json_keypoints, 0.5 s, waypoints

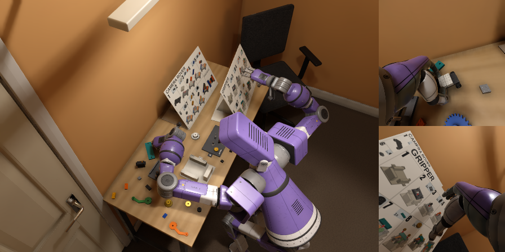R 479 -401 240, 57 -30 -77, 82 29 49, 96, tips 15 -12 123, 21 106 124, 4 106 125, -13 107 122. L 635 165 14, 8 -12 -99, -78 -63 1, 16, tips 17 -25 107, 17 -67 108, 7 -45 63, -10 -43 56. Base. Camera -132 691 1495, 41 -40 -82, -72 -70 -2
{"right": {"points": [411.5, -365.3, 331.8, 431.7, -418.0, 211.0, 527.0, -384.7, 268.1], "thumb": [15.0, -12.1, 123.0], "index": [21.1, 105.7, 124.2], "middle": [4.0, 106.4, 125.3], "ring": [-12.5, 106.8, 121.6]}, "left": {"points": [625.2, 179.5, 132.3, 621.1, 153.6, 13.8, 648.9, 176.0, 13.4], "thumb": [17.1, -25.5, 106.6], "index": [17.4, -67.5, 108.2], "middle": [6.6, -44.9, 62.8], "ring": [-10.2, -43.0, 55.5]}, "base": [0.0, 0.0, 0.000]}

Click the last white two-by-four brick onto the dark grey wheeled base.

{"right": {"points": [411.4, -365.4, 332.0, 431.5, -418.0, 211.2, 526.9, -385.0, 268.4], "thumb": [14.9, -12.0, 123.1], "index": [21.1, 105.6, 124.3], "middle": [3.9, 106.3, 125.3], "ring": [-12.6, 106.7, 121.6]}, "left": {"points": [624.7, 181.1, 129.7, 628.2, 158.4, 11.5, 644.6, 171.0, 11.4], "thumb": [17.1, -29.4, 104.6], "index": [18.3, -61.7, 106.3], "middle": [6.6, -43.5, 64.4], "ring": [-10.2, -41.9, 56.5]}, "base": [-0.5, -0.2, 0.000]}
